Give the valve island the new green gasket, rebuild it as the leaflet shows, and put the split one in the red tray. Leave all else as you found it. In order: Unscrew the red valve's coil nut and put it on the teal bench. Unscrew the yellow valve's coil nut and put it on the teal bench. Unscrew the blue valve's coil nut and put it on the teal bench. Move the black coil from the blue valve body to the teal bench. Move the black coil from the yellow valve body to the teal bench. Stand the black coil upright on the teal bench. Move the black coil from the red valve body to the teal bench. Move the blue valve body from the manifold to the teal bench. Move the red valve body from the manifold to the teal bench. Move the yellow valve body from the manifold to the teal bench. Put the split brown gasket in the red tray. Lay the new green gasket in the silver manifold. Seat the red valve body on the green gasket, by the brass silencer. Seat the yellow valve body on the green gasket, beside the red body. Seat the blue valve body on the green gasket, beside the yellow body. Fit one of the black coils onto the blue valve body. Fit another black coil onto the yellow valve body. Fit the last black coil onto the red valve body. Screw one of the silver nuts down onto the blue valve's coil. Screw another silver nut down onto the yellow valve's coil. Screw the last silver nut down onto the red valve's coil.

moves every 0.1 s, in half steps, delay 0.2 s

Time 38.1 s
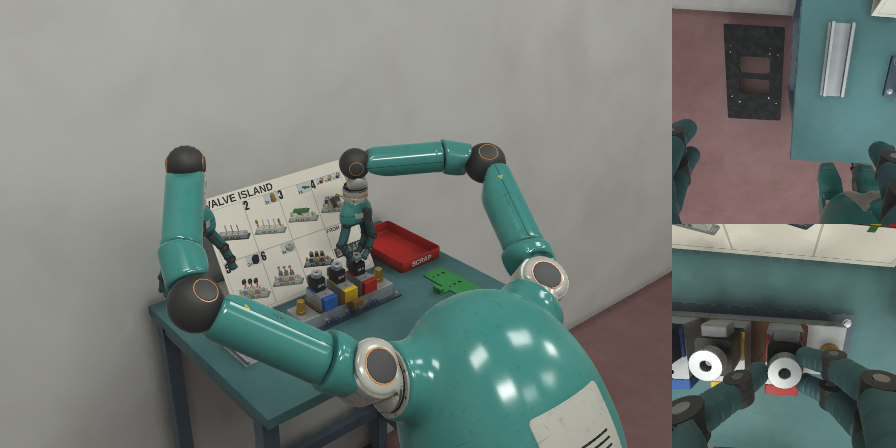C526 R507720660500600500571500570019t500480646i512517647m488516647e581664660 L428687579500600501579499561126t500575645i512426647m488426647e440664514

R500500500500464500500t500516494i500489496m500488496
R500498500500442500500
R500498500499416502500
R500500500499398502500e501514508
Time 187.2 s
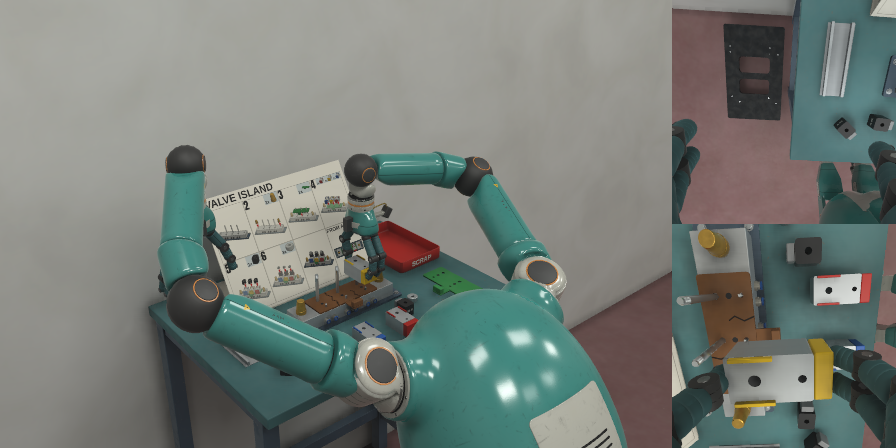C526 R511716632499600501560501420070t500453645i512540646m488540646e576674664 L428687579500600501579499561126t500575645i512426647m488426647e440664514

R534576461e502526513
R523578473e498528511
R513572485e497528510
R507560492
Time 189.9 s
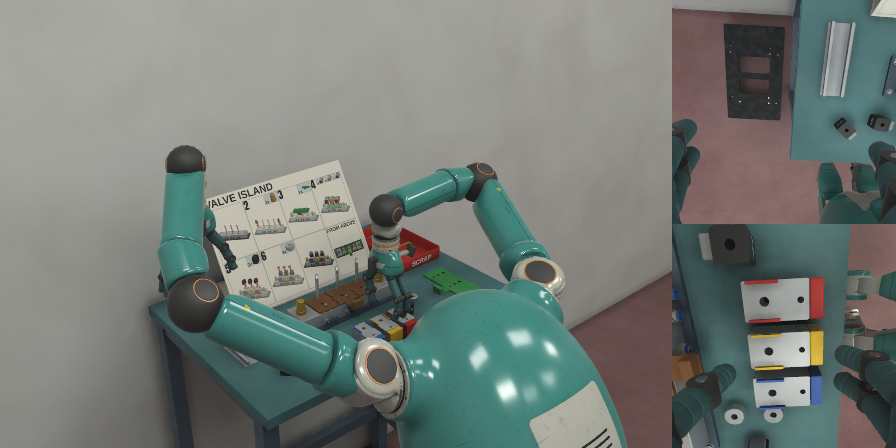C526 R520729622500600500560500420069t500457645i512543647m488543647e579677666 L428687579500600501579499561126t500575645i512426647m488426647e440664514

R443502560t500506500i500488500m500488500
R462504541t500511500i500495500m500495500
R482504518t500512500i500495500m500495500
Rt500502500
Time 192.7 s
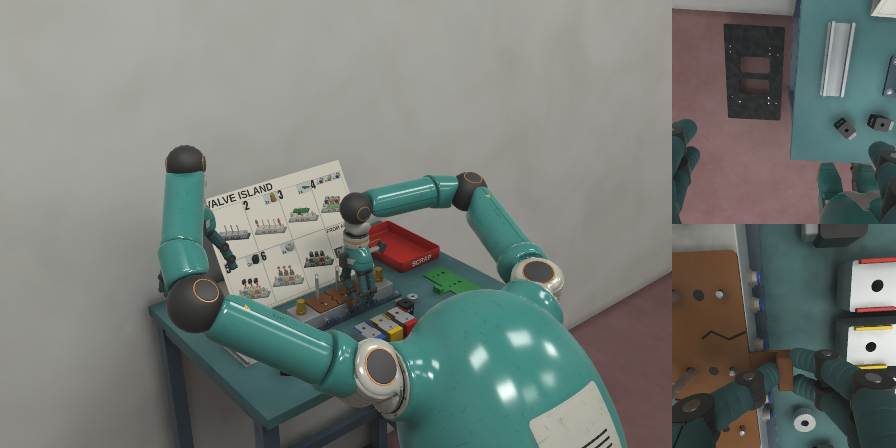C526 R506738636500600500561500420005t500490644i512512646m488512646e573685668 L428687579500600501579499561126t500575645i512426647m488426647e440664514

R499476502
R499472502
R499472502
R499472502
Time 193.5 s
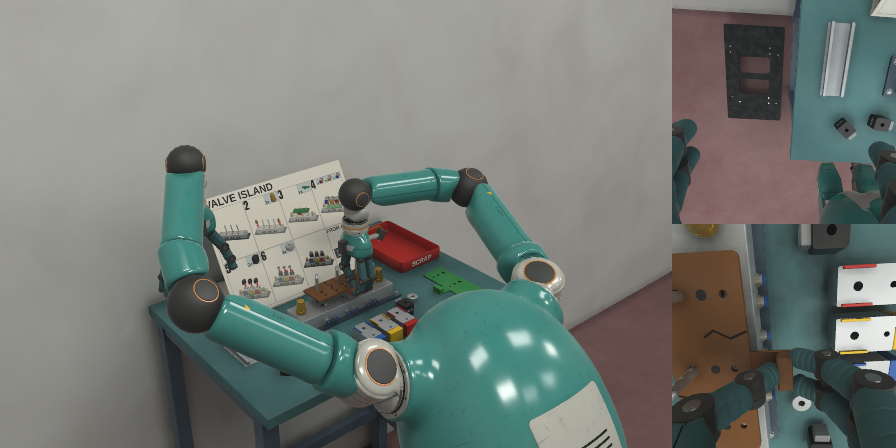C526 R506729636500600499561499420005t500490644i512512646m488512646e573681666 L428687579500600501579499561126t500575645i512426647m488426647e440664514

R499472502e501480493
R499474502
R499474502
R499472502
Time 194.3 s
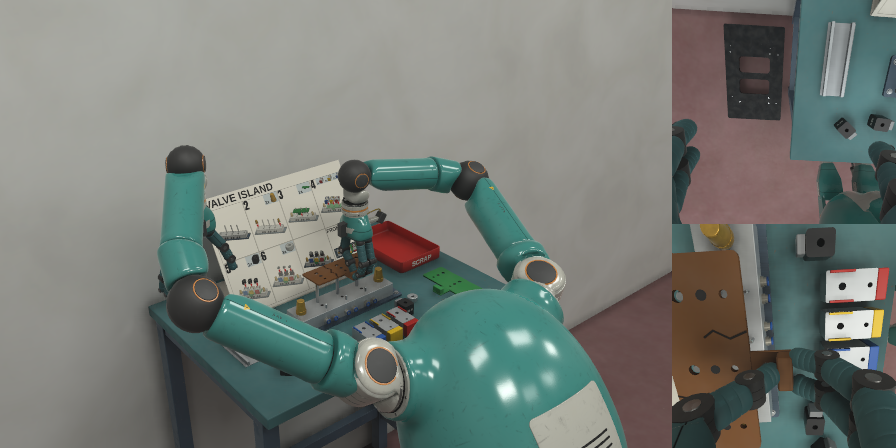C526 R506718636500600499560499420005t500490644i512512646m488512646e573676664 L428687579500600501579499561126t500575645i512426647m488426647e440664514

hold
hold
R503484503
R512472510500502500500
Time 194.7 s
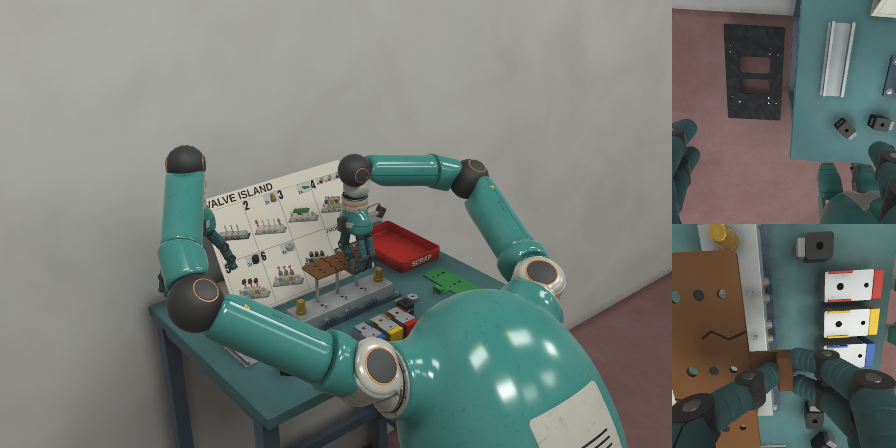C526 R506715637500600500560500420005t500490644i512512646m488512646e573675664 L428687579500600501579499561126t500575645i512426647m488426647e440664514

R535476530500520500500
R556490551500538500500e568494516
R573498565500546500500e587498519
R578502569500548500500e591504517
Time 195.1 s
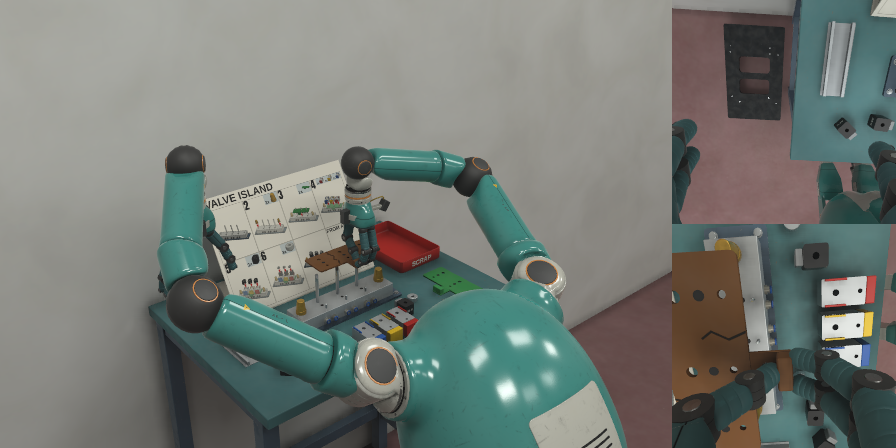C526 R511711641500600500552500415005t500490644i512512646m488512646e581674665 L428687579500600501579499561126t500575645i512426647m488426647e440664514

R578506572501548498500e589510513
R572508575501550498500e583512508
R563508583500552500500e570514505
R552510590500554500500e556514503
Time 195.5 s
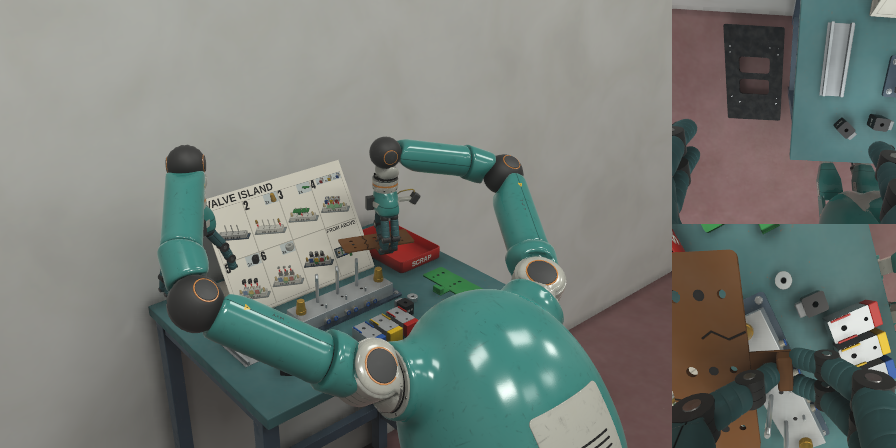C526 R525712654500600500523500403005t500490644i512512646m488512646e596675668 L428687579500600501579499561126t500575645i512426647m488426647e440664514

R536514597501554498500e536512502
R519518601501554498500
R499520602501552498500
R486520602502550501500
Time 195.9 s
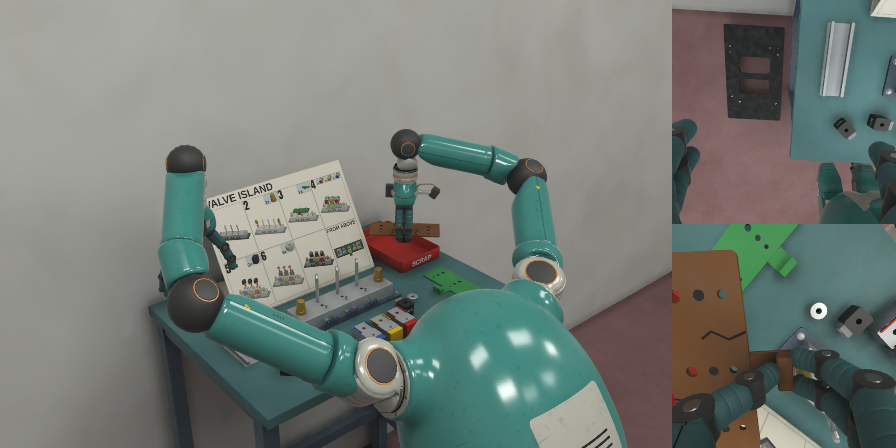C526 R537714674500600499483499401005t500490644i512512646m488512646e608678669 L428686579500600501579499561126t500575645i512426647m488426647e440664514

R475522600502548501500
R469524597503548500500
R466528595501554498500e428506501
R467534588500556500500
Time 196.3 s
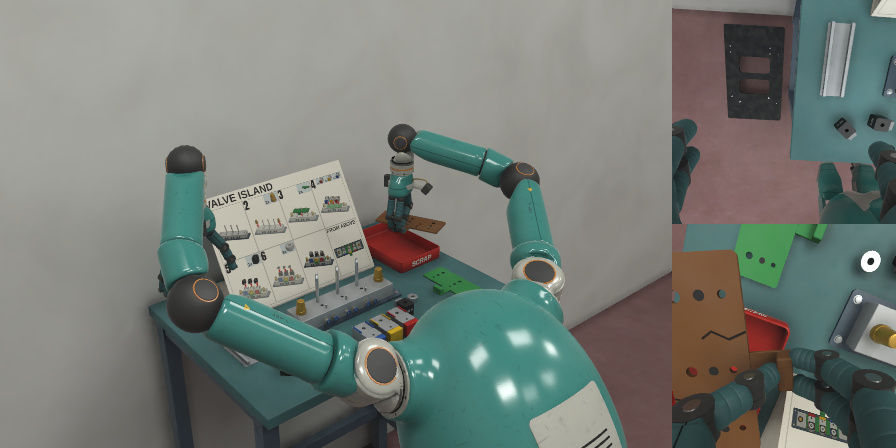C526 R536719696500600499447499415005t500490644i512512646m488512646e602681670 L428687579500600501579499561126t500575645i512426647m488426647e440664514

R473548569503536500500t500535474i500466480m500466480
R482562548503514500500
R491558526
R494542510
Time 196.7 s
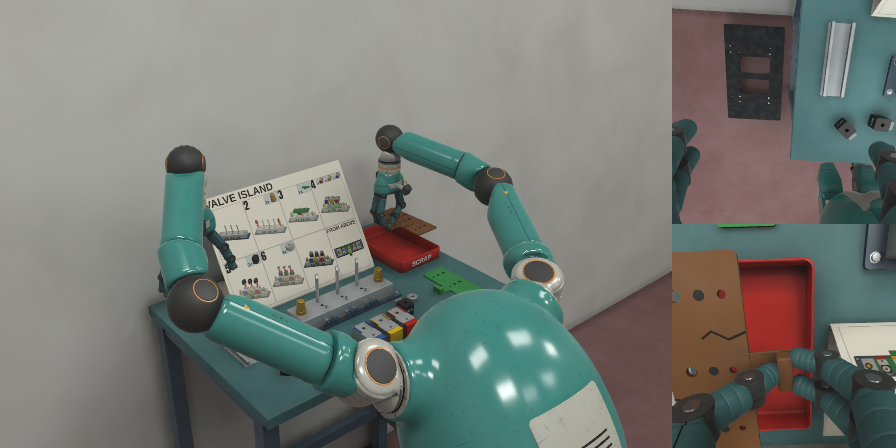C526 R530727714500600499421500439005t500490644i512511646m488511646e587684671 L428687579500600501579499561126t500575645i512426647m488426647e440664514

R496522502
hold
hold
hold
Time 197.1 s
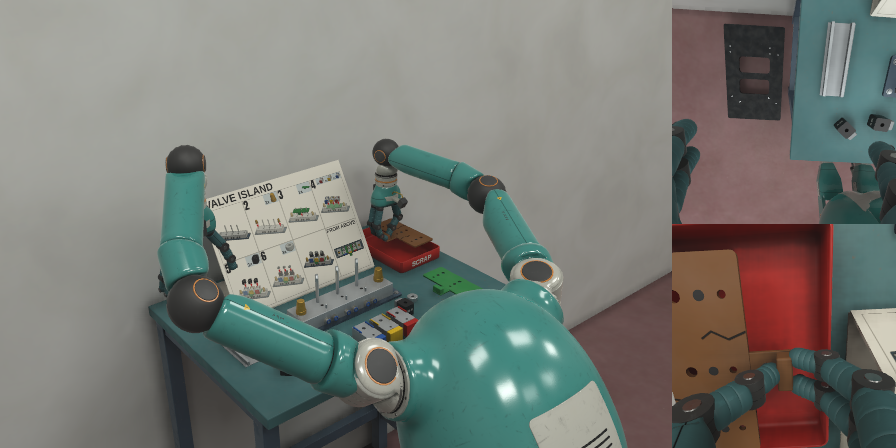C526 R528737718500600500420500440005t500489644i512511646m488511646e586689672 L428687579500600501579499561126t500575645i512426647m488426647e440664514

R501506498
R504514498
R504522498
R503524500
R500526500
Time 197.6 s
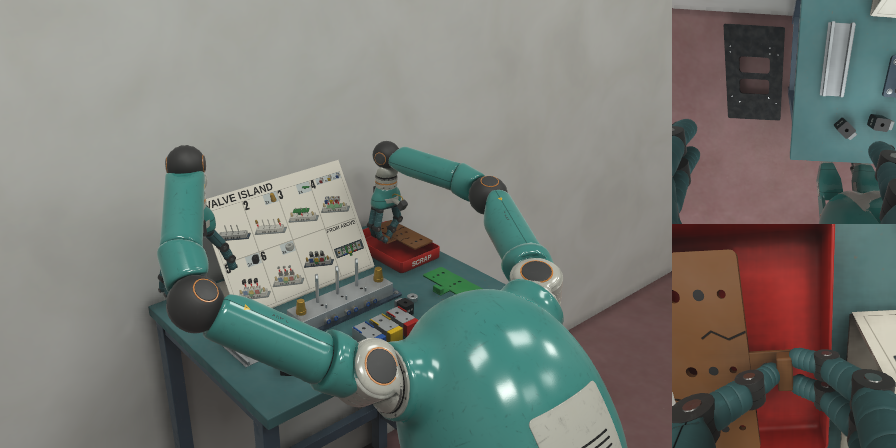C526 R529738718500600500420500440005t500489644i512511646m488511646e587690672 L428687579500600501579499561126t500575645i512426647m488426647e440664514

R498524499
R500520500
R500516500
R500512500
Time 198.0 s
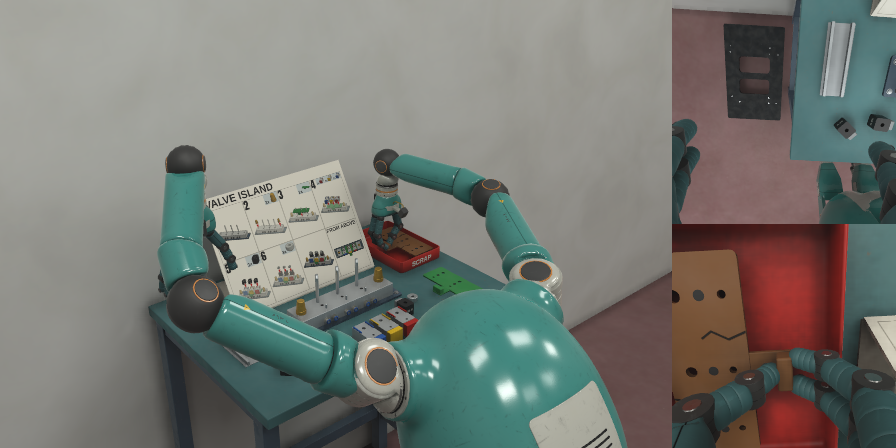C526 R529744718500600500420500440005t500489644i512511646m488511646e588693673 L428687579500600501579499561126t500575645i512426647m488426647e440664514

R500510500
hold
hold
hold
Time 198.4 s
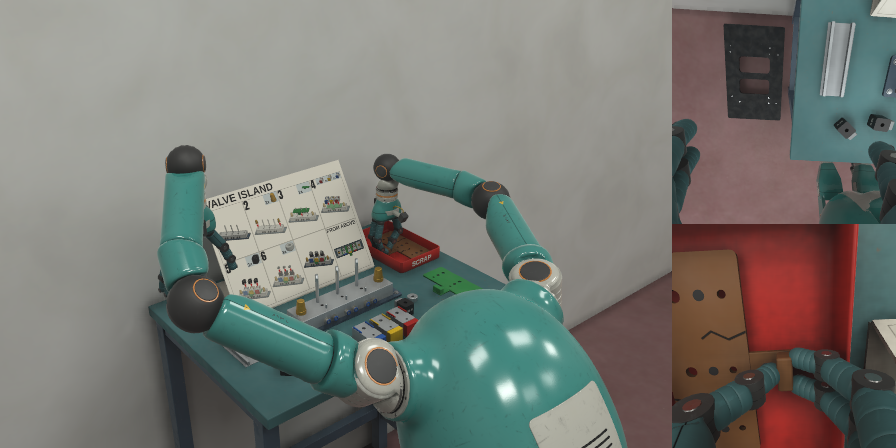C526 R529747718500600500420500440005t500489644i512511646m488511646e588694673 L428687579500600501579499561126t500575645i512426647m488426647e440664514

Rt500520490i500482492m500482492
R500500500500498500500t500500501i500499500m500499500
Rt500499500i500501500m500501500
R500500500500500500500t500498500i500503500m500503500
R500490500t500499499
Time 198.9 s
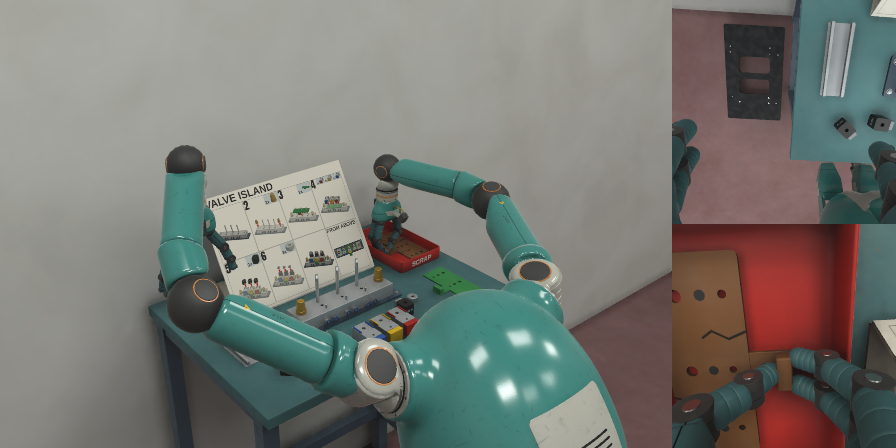C526 R529747718500600500420500439007t500488645i512512646m488512646e588694673 L428687579500600501579499561126t500575645i512426647m488426647e440664514

R500474500e495482496
R500458500t500500499
R500450500t500499500i500501500m500501500
R500454500t500498501
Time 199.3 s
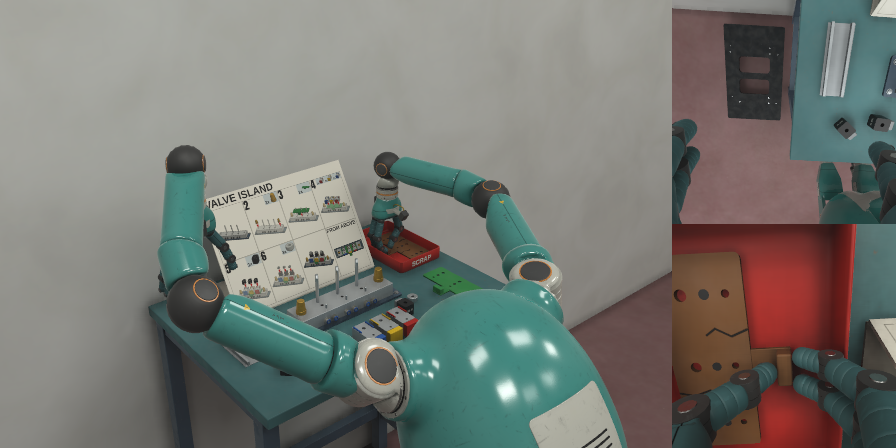C526 R529743718500600500420500439011t500486644i512515646m488515646e588691673 L428687579500600501579499561126t500575645i512426647m488426647e440664514

R500464500t500497501i500501500m500501500
R500482500i500501500m500501500
hold
hold
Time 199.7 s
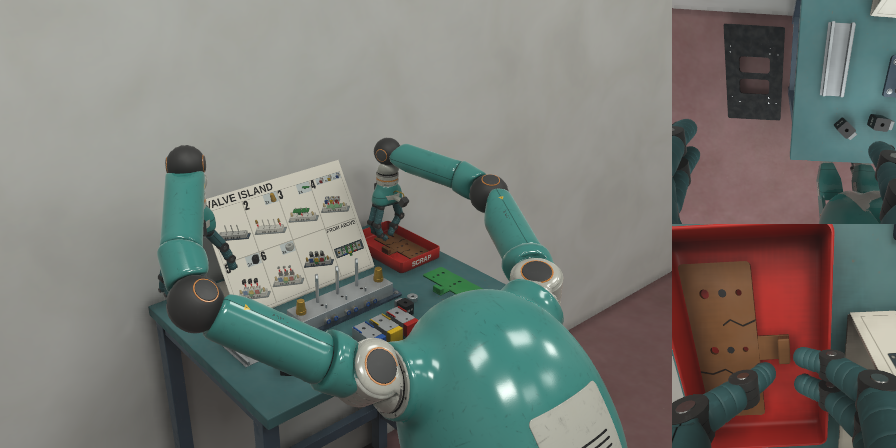C526 R529735718500600500420500439014t500485645i512515646m488515646e587688672 L428687579500600501579499561126t500575645i512426647m488426647e440664514

hold
R500500500
R505500491t500491500i500509500m500509500
R514500475
R529502451
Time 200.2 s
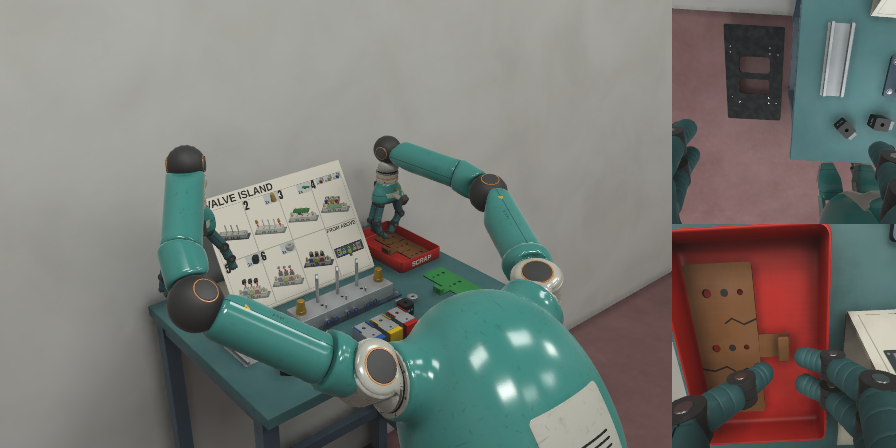C526 R529734717500600500420500439016t500483645i512516646m488516646e586688672 L428687579500600501579499561126t500575645i512426647m488426647e440664514

R544502427500502500500e589488500
R554502409e597484494
R558502402e594488489
R559504401e587494485
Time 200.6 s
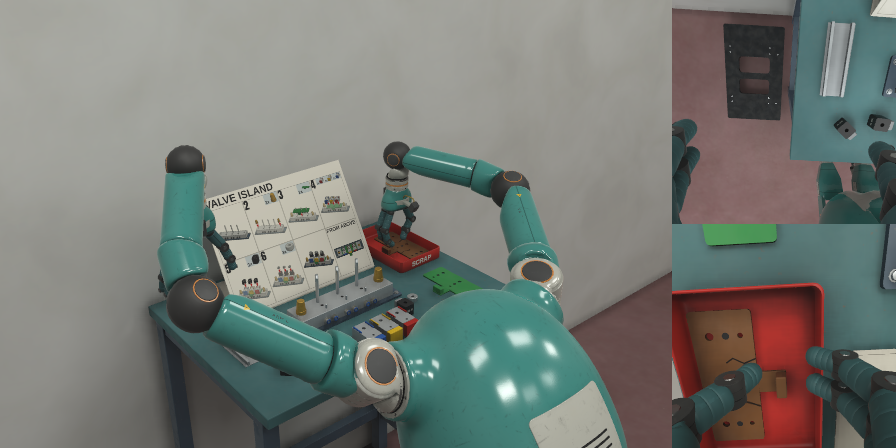C526 R538735703500600501420500440033t500474645i512525646m488525646e605686672 L428687579500600501579499561126t500575645i512426647m488426647e440664514

R558504399e582498481
R558504399498500499500e575496477
R558504399e569496475
R552504412498502499500e558496476
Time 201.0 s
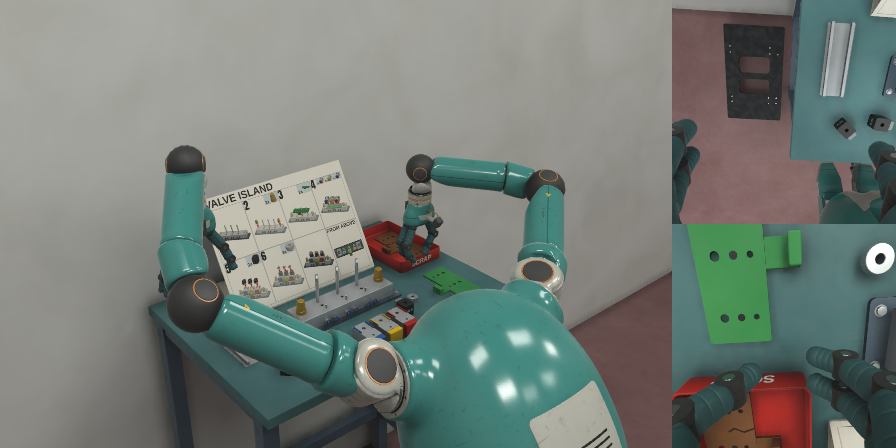C526 R548736684500600501420500440034t500474645i512525646m488525646e619685669 L428687579500600501579499561126t500575645i512426647m488426647e440664514

R539504436
R523502461
R509500484
hold
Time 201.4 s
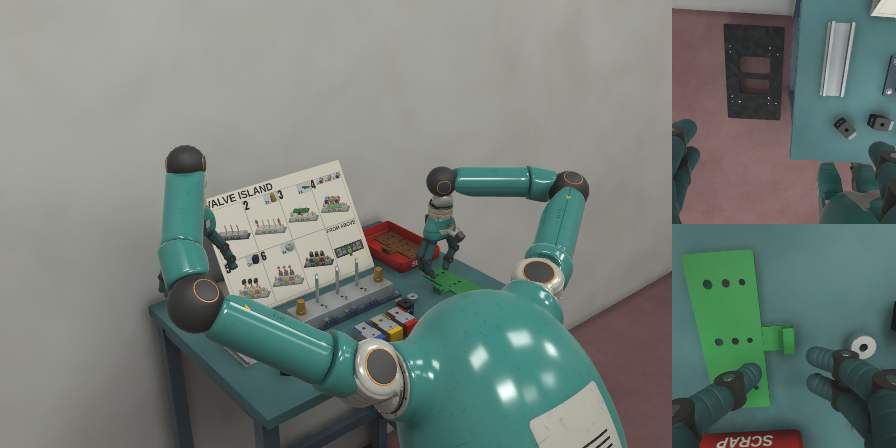C526 R559736666500600501419500441034t500474645i512525646m488525646e633684664 L428687579500600501579499561126t500575645i512426647m488426647e440664514

hold
R498514499t500502500i500497500m500497500
R497528497500498500500t500504500i500495500m500495500
R497538497
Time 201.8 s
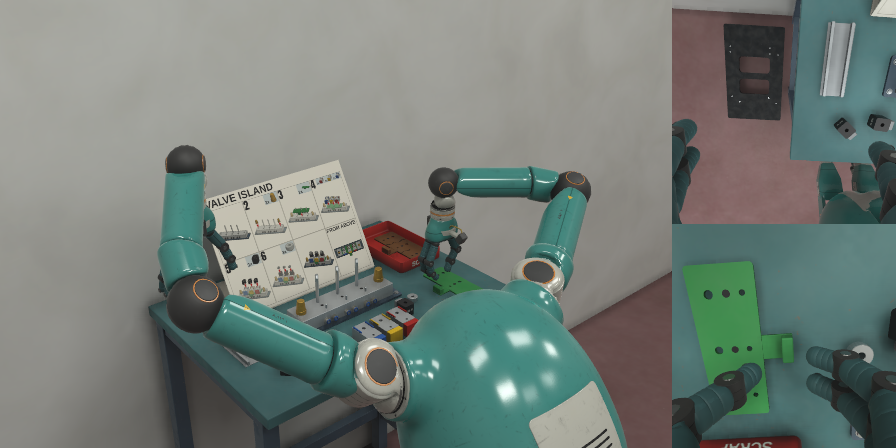C526 R559737666500600500419500441034t500474645i512525646m488525646e633684664 L428687579500600501579499561126t500575645i512426647m488426647e440664514

R497542497499498502500t500504500i500495500m500495500
R498538499t500504500i500495500m500495500
R500528500i500495500m500495500
R500514500500498500500t500504500i500495500m500495500
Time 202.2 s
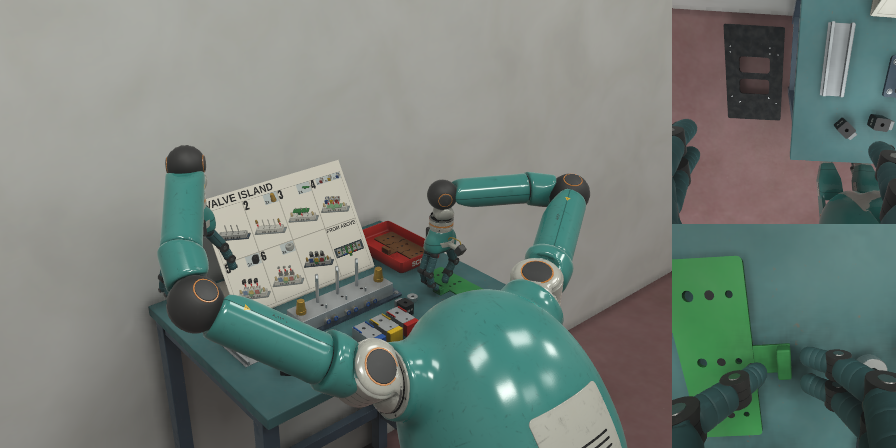C526 R558745665500600500420500440023t500479645i512519646m488519646e633686665 L428687579500600501579499561126t500575645i512426647m488426647e440664514

Ri500495500m500495500
Rt500504500i500495500m500495500
R500500500500502500500t500504501i500495500m500495500
Ri500500499m500495500
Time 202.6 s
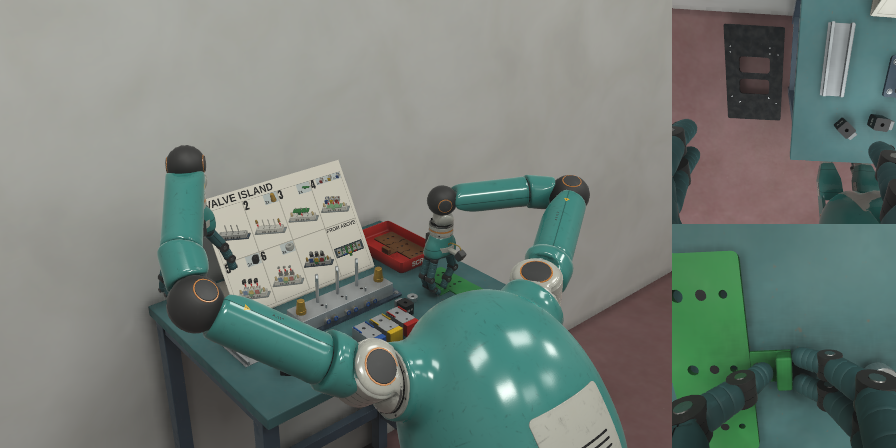C526 R558748665500600500421500439013t500483645i512514647m488514647e633687665 L428687579500600501579499561126t500575645i512426647m488426647e440664514

Rt500499500i500499500m500499500
Rt500515492i500487494m500487494
Rt500530481i500474487m500475486
R500498500t500539471i500468480m500467479
R500490500t500538473i500469482m500468481
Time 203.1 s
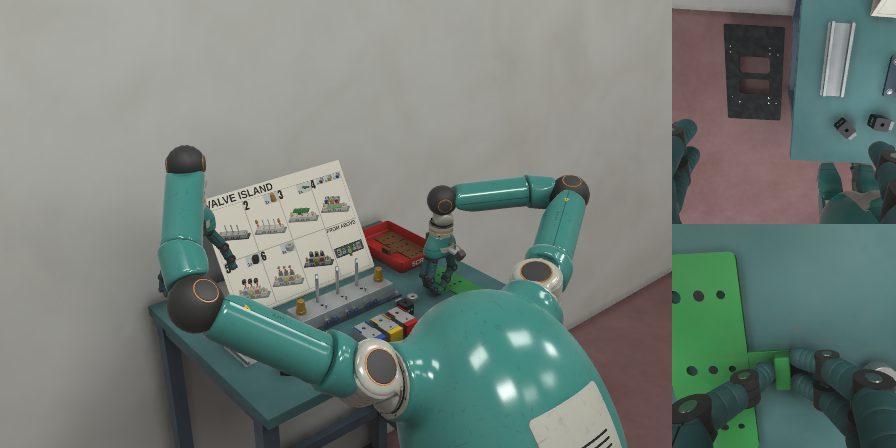C526 R558748665500600500420500440007t500486645i512510646m488510646e633687665 L428687579500600501579499561126t500575645i512426647m488426647e440664514

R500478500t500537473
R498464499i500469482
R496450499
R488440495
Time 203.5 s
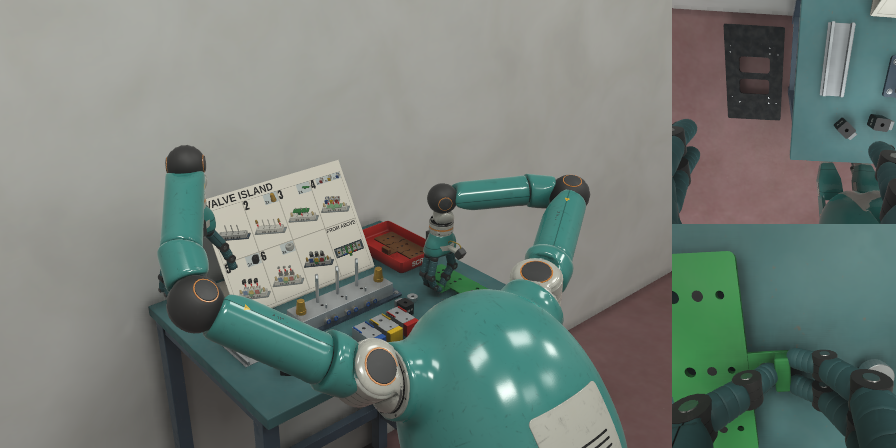C526 R558745665500600500420500440005t500488644i512510646m488510646e633686665 L428687579500600501579499561126t500575645i512426647m488426647e440664514

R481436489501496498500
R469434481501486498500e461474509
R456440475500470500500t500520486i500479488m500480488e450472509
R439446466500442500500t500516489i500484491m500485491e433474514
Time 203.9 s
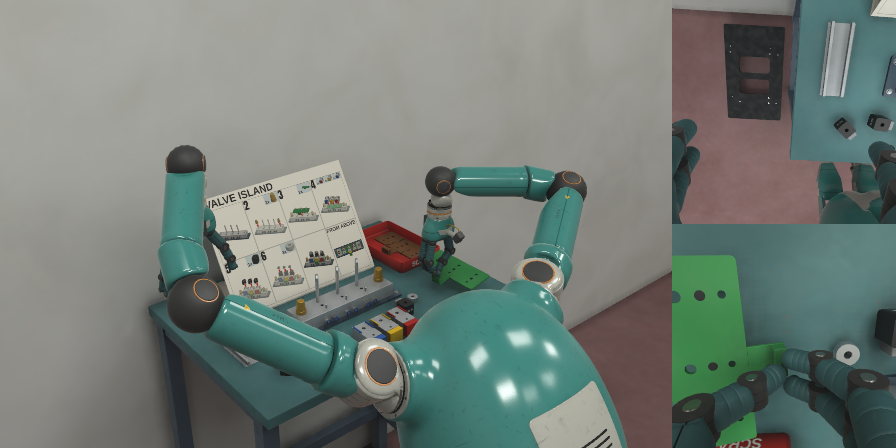C526 R555731664500600500422500438000t500505635i512497640m488496640e627682666 L428687579500600501579499561126t500575645i512426647m488426647e440664514

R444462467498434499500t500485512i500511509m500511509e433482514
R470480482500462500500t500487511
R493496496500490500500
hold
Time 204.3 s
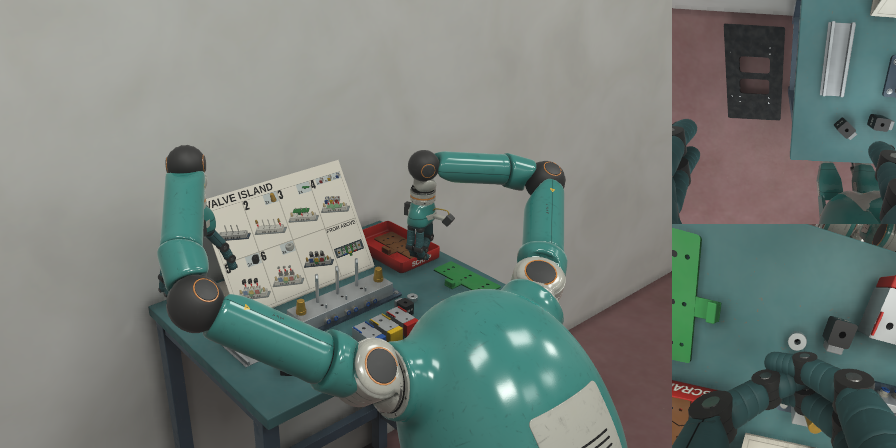C526 R545722658500600500448500415000t500506636i512496641m488495641e617678668 L428686579500600501579499561126t500575645i512426647m488426647e440664514

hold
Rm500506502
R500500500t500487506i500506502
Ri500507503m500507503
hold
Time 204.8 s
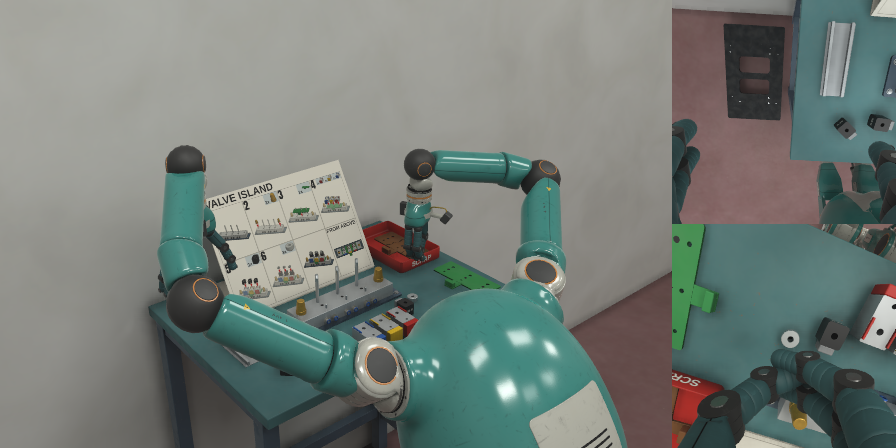C526 R544721657500600500451500413000t500506638i512498644m488498644e615678668 L428687579500600501579499561126t500575645i512426647m488426647e440664514

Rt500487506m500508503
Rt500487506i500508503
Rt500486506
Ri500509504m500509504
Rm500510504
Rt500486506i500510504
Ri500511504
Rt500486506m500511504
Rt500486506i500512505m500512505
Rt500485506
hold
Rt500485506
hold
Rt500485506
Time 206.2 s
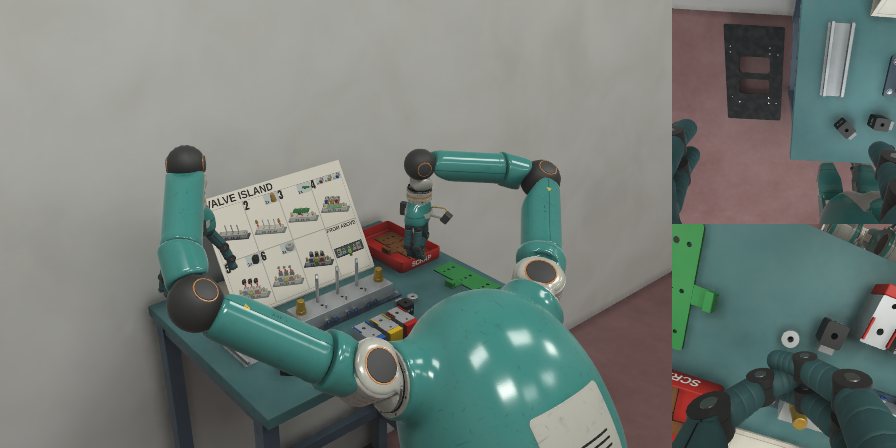C526 R544721657500600500451500413000t500504637i512496643m488495643e615678668 L428687579500600501579499561126t500575645i512426647m488426647e440664514

hold
Rt500486506i500513506m500513506
Rt500487505i500513506m500513506
Rt500488505i500512506m500512506
hold
R505504504500502500500t500488504i500514506m500515506
R516512512500508500500t500481505i500523507m500523507
R536524523500518500500t500471506i500532507m500532507
R557536538500528500500t500467507m500536508
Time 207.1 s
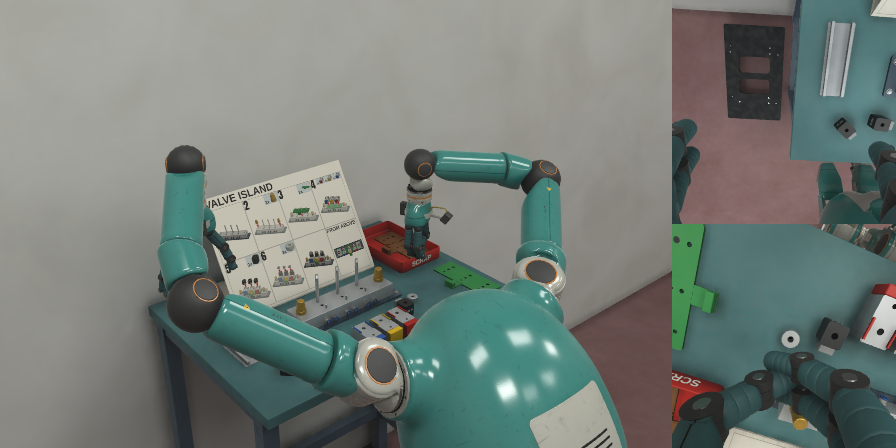C526 R544722658500600500450500413000t500502636i512493641m488493641e617679668 L428687579500600501579499561126t500575645i512426647m488426647e440664514

R572546549500534500500t500468508i500534509m500534509
R575550551500536500500t500481504i500519503m500523504
R564544545500532500500t500495502i500508500m500507500
R548532533500524500500i500502499
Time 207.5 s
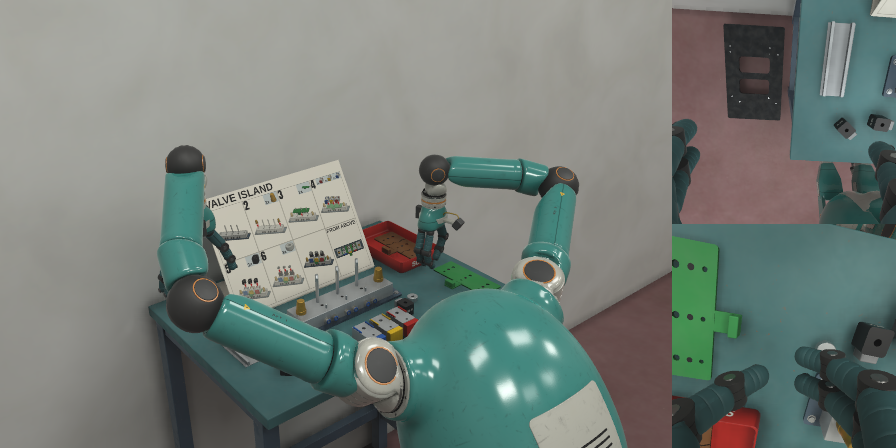C526 R555729665500600500435500424029t500475642i512521648m488521648e628683665 L428687579500600501579499561126t500575645i512426647m488426647e440664514

R528518519500514500500t500501501m500500499
R512508508t500502500i500499499m500499499
Rt500503500
Rt500502501i500499500m500499500
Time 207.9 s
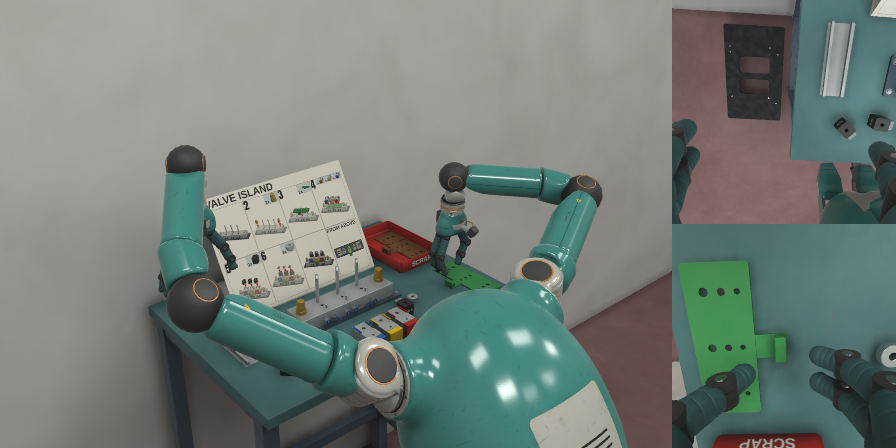C526 R566736673500600499422499437040t500470644i512527648m488527648e639686661 L428687579500600501579499561126t500575645i512426647m488426647e440664514

Ri500499500m500499500
R500506500t500502501i500494500m500494500
R500518500t500503500
R500532500t500504500i500494499m500494499
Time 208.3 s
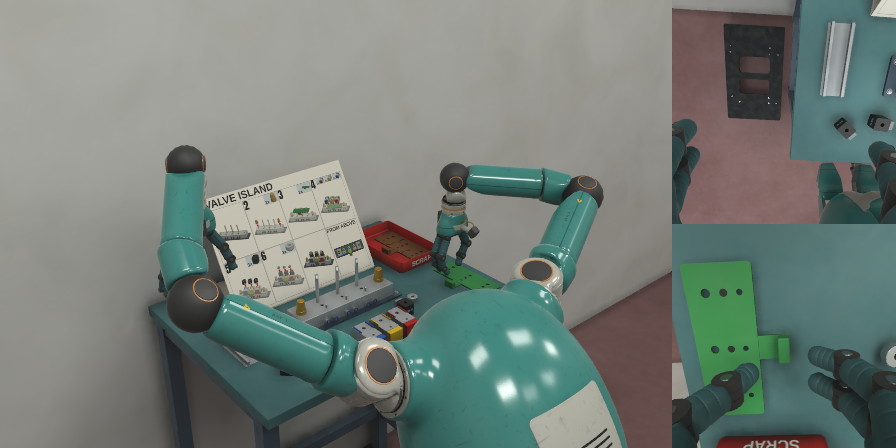C526 R566736673500600500422500437037t500472645i512526647m488526647e639686661 L428687579500600501579499561126t500575645i512426647m488426647e440664514

R500540500t500504500i500493499m500493499
R500540500502502501500t500504500
R500534500t500504500i500495500m500495500
R501524498500500500500t500504500i500495500m500496500
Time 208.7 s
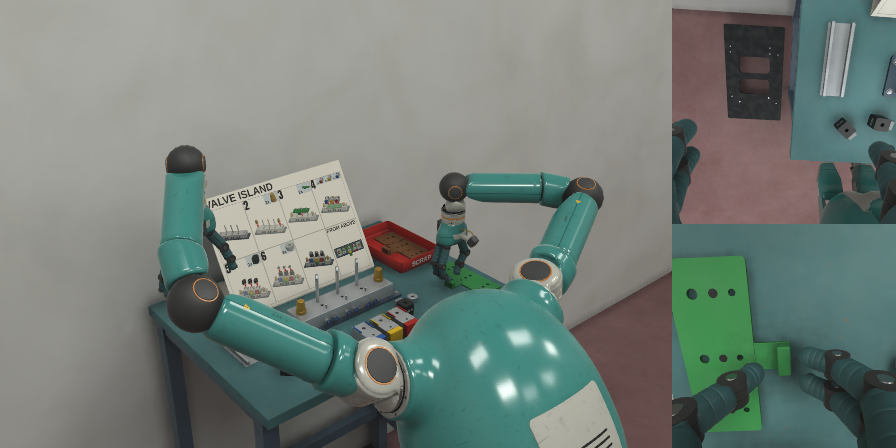C526 R566745673500600500422500437023t500477645i512517646m488517646e640688661 L428687579500600501579499561126t500575645i512426647m488426647e440664514

Rt500504500i500495500m500496500
R500502500t500504500i500495500m500495500
Rt500504500i500499500m500495500
Rt500504500i500501500m500495500
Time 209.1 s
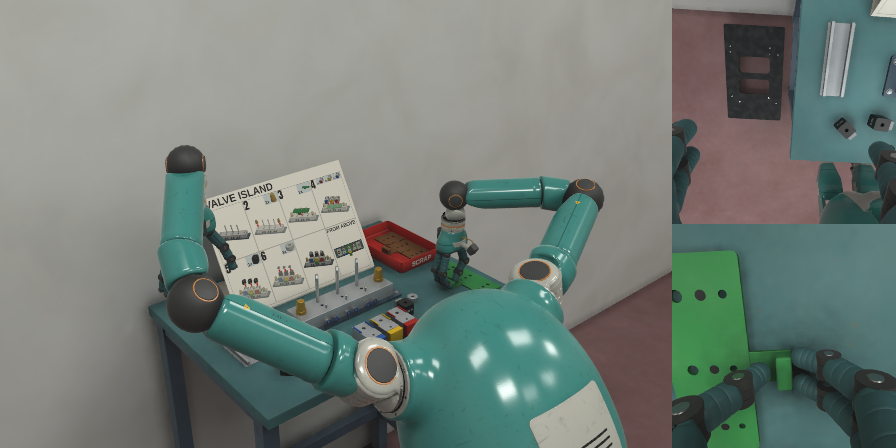C526 R566748672500600500422500437015t500481645i512513647m488513647e640688661 L428687579500600501579499561126t500575645i512426647m488426647e440664514

Rt500504501m500501500
Rt500505498i500495498m500495498
Rt500520489i500482492m500482491
Rt500533478i500471485m500470483
Rt500538472i500468481m500466479
